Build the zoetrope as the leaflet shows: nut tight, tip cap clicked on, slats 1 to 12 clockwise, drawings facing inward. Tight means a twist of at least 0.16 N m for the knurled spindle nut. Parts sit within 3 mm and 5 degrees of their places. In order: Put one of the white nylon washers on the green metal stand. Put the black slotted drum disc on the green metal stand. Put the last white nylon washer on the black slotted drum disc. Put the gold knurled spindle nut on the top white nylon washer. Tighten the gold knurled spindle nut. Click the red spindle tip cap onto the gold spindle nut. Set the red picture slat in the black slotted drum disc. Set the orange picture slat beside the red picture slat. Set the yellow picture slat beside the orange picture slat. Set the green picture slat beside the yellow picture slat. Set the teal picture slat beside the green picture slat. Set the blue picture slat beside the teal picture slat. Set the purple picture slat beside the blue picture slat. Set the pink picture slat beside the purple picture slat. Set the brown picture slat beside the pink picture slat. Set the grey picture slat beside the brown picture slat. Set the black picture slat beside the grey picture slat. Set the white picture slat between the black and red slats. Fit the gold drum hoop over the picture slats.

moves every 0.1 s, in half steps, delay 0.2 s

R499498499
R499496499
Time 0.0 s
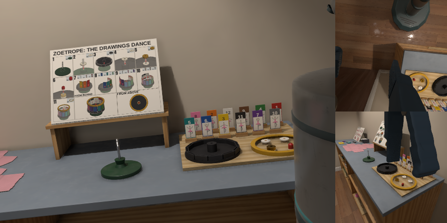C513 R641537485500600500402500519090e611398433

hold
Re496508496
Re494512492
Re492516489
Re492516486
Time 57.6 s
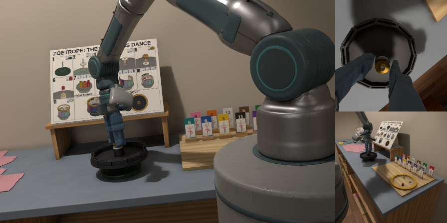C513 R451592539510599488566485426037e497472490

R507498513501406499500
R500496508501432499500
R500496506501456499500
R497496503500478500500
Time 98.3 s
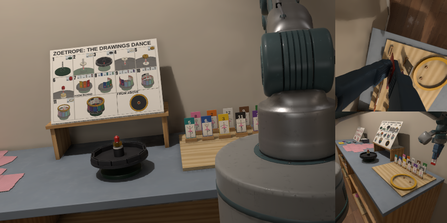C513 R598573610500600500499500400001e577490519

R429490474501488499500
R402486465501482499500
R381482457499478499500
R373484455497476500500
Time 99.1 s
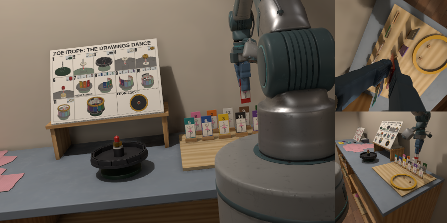C513 R559570597501600501523500403001e557466509

R370484455499474501500
R371484453499476501500
R371484453499476501500
R370484452499476501500
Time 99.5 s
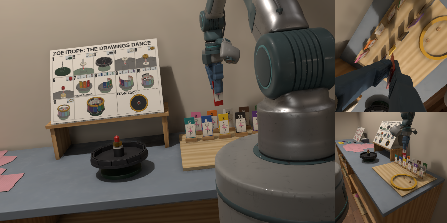C513 R532567587501600500541500409001e544460503

R371488453499476501500
R371490453501476501500
R371492453501474501500
R371492453499474501500
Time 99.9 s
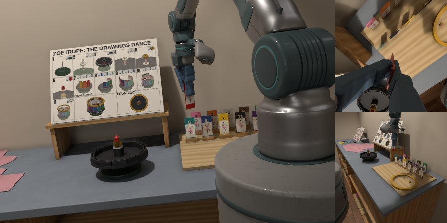C513 R505565578501600500556500417001e532457498

R373494455499476501500
R373496455499476501500
R371496453500476503500
R371496453500476503500
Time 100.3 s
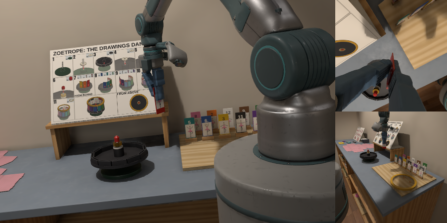C513 R478564568501600500570499428001e519458493

R373498452500476503500
R371498453499476501500
R371500453500476500500
R376506455501474501500
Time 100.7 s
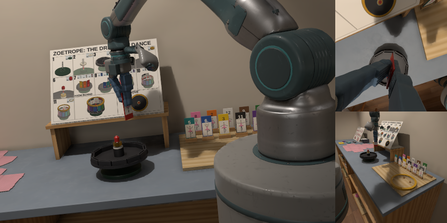C513 R451564559501600500581499441001e505464490

R400534462500474503500
R431562473500476503500
R465576487500484503500
R489568494
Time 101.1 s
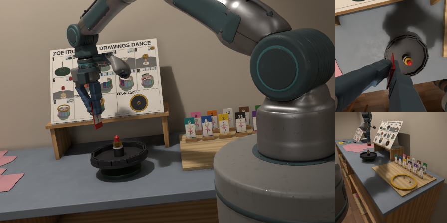C513 R430571551501600500590499457001e493475488

R503548497
R506530497
R504510499
hold
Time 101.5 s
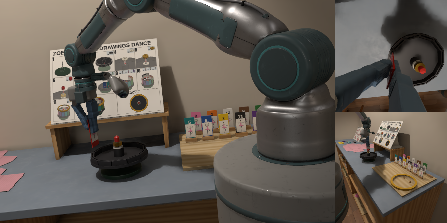C513 R428583551500600500591500460001e491480490

R501498499500498500500
R501498499
R501498499500500500500
hold
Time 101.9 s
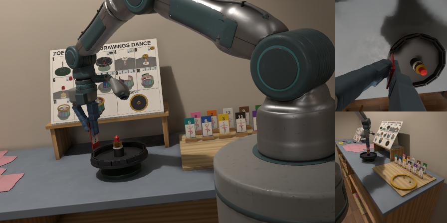C513 R428583551500600500592500460001e490480490

hold
R501500499
R501504499
R501508499
R501512499
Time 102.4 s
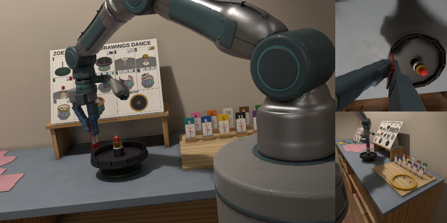C513 R428584551501600500592499460001e490481490

R501512499
R501508499
hold
hold
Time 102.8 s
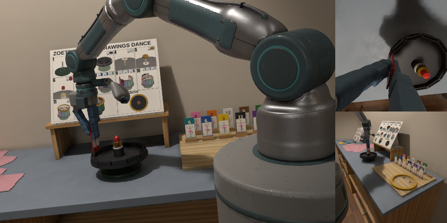C513 R428587551501600500592499460001e490483491

hold
R501502499
R501508499
R501510499
R501506499501500501514
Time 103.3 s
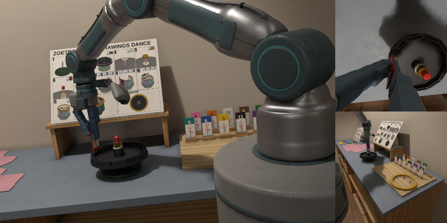C513 R428588551501600500592499460001e489483491

R501502499501500501509
hold
hold
hold
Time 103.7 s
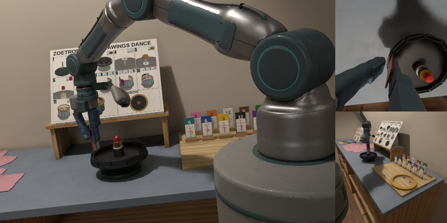C513 R428589551500600500592500460020e489484491

hold
R503494497
R504480496
R504458496
R504426496500502500500
